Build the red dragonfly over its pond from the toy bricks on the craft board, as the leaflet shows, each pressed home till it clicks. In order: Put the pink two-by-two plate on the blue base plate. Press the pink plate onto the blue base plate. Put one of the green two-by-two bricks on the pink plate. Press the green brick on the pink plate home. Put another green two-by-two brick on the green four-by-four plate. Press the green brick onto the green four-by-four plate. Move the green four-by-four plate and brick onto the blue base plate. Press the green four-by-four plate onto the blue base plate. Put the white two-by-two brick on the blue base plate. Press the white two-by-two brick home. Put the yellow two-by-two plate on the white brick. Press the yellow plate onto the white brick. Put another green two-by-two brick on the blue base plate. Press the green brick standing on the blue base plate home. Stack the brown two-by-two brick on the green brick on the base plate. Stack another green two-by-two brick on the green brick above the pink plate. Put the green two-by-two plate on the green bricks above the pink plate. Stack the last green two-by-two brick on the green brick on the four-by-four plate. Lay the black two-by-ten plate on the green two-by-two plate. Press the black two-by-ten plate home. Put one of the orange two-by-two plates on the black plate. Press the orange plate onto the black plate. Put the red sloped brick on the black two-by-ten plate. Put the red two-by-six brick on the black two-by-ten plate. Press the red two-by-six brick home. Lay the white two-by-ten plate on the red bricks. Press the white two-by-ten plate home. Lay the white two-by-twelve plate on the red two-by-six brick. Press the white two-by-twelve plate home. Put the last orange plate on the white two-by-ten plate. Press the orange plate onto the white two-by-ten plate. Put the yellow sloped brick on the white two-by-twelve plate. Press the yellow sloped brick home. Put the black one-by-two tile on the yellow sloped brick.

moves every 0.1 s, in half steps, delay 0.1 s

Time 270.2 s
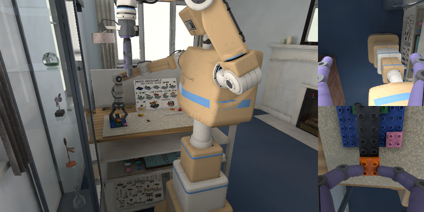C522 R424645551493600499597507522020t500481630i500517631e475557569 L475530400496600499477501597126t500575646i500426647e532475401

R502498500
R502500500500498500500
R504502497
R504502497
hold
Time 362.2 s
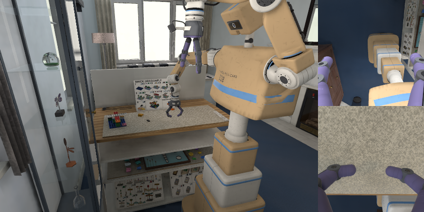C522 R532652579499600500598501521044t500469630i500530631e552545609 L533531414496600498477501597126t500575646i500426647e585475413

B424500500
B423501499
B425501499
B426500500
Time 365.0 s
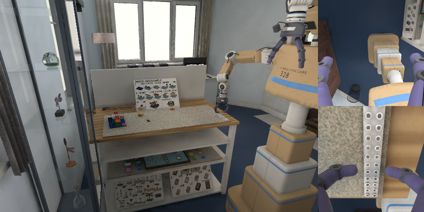C522 R630656603500600500598500521039t500473630i500528630e653546632 L630531437496600499477500597126t500575646i500426647e685475436

R503530504t500499500i500499500
R502522502t500499500
R502510498
hold
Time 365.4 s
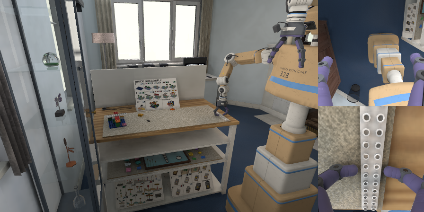C522 R630663604499600500598501522038t500472630i500527630e651550631 L630531437496600499477500597126t500575646i500426647e685475436

Ri500501501
Rt500506501i500495501
Rt500503500i500499500
Rt500503499i500496499
Rt500503498i500493497
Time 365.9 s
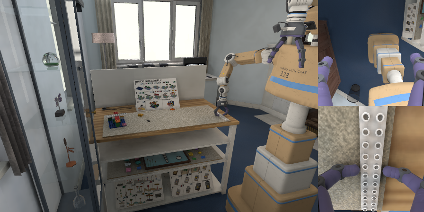C522 R630663604499600500598501522033t500475630i500525631e651550631 L630531437496600499477500597126t500575646i500426647e685475436

Rt500504498i500492497
Rt500504499i500493498
Ri500496500
Rt500502500i500498500
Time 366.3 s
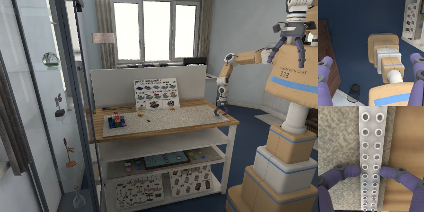C522 R630663604499600500598501522026t500478629i500521629e651550631 L630531437496600499477501597126t500575646i500426647e685475436

hold
Rt500503500i500496500
R502496500
R502494500
R502486500
R502476500
R502468498t500504499i500494498
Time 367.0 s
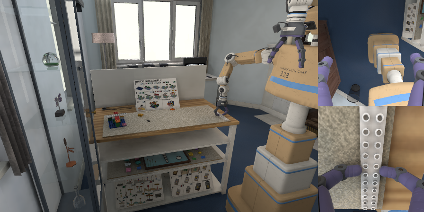C522 R630661604499600500598501522026t500478630i500520630e652550631 L630531437496600499477501597126t500575646i500426647e685475436

R504468497t500505498i500493497
R504478499
Rt500506497i500491496
hold
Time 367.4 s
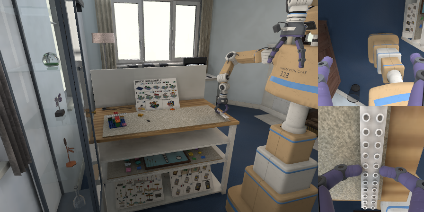C522 R630656604499600500598501522025t500479630i500520630e654547633 L630531437496600499477501597126t500575646i500426647e685475436

hold
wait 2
B501500500
B504500500
B507500500
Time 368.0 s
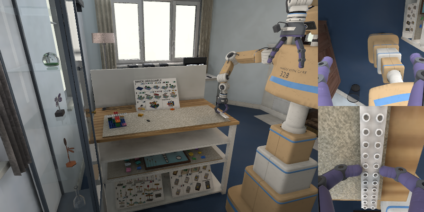C522 R630656604499600500598501522025t500479630i500520630e654547633 L630531437496600499477501597126t500575646i500426647e685475436

B511500500
B514500500
B517500500
B520499500
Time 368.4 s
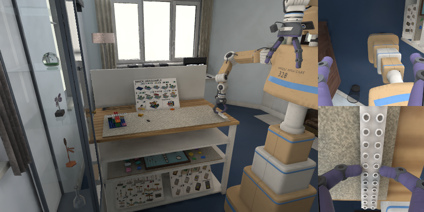C522 R626656603499600500598501522025t500479630i500520630e649547632 L625531436496600499477500597126t500575646i500426647e681475435

B523499500
B526500500
B528500500
B531500500
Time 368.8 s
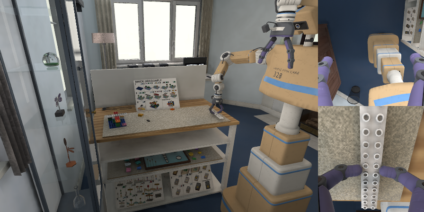C522 R617656601499600500598501522025t500479630i500520630e640547630 L616531434496600498477501597126t500575646i500426647e672475433

R502496498 B534499500
B536499500
B538500500
B541500500
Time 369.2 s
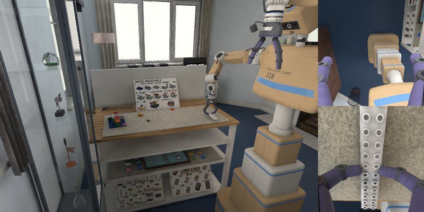C522 R603656598499600500598501522025t500479630i500520630e627547627 L603531431496600499477500597126t500575646i500426647e659475430

B544499500
B544499500
B545500500
B547500500
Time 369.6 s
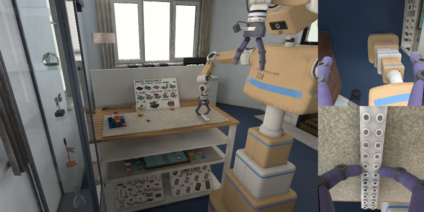C522 R586656594499600500598501522025t500479630i500520630e610547623 L585531427496600499477500597126t500575646i500426647e641475427

B550499500
B549499500
L504498499 B551499501
B551499501
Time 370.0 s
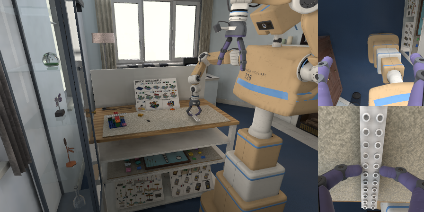C522 R566656590499600500598501522025t500479630i500520630e590547619 L566531423496600499477500597126t500575646i500426647e622475422

B553499500
B552500500
B551500500
B552499500
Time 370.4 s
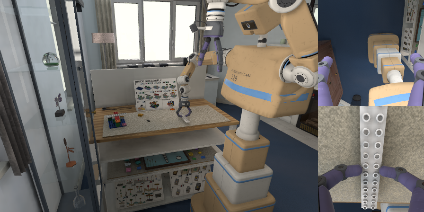C522 R545656585499600500598501522025t500479630i500520630e569547614 L545531418496600499477501597126t500575646i500426647e601475417

B552499500
B551499500
B550499500
B550499500
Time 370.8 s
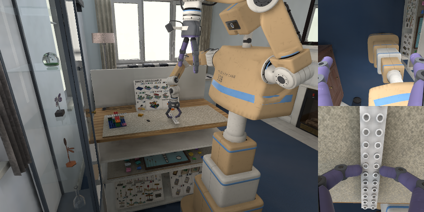C522 R524656580499600500598501522025t500479630i500520630e548547610 L524531413496600499477501597126t500575646i500426647e580475413

B549500500
B547500500
B545499500
B544499500
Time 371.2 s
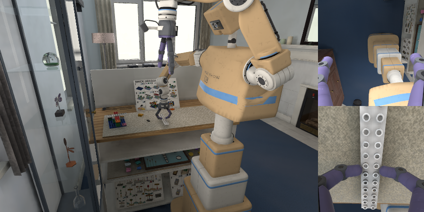C522 R504656576499600500598501522025t500479630i500520630e528547605 L504531408496600499477501597126t500575646i500426647e560475408

B543499500
B540500500
B539500500
B536500500
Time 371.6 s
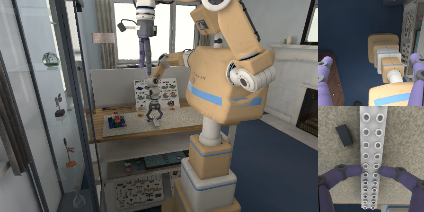C522 R487656572499600500598501522025t500479630i500520630e511547601 L487530405496600498477501597126t500575646i500426647e543475404

B534499500
B531499500
B529499500
B526500500
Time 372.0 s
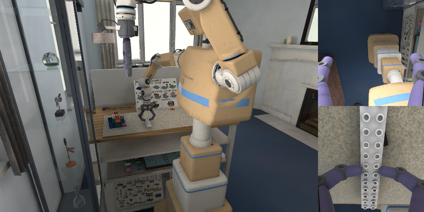C522 R473656569499600500598501522025t500479630i500520630e497547598 L473530402496600499477500597126t500575646i500426647e529475401

B523500500
B520500500
B517500500
B513500500
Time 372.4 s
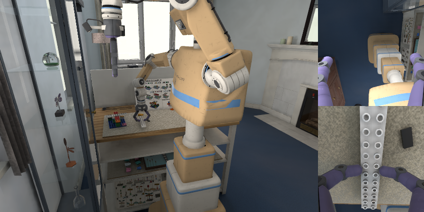C522 R463656566499600500598501522025t500479630i500520630e487547596 L463530399496600499477500597126t500575646i500426647e519475399

B511500500
B508500500
B504500500
hold
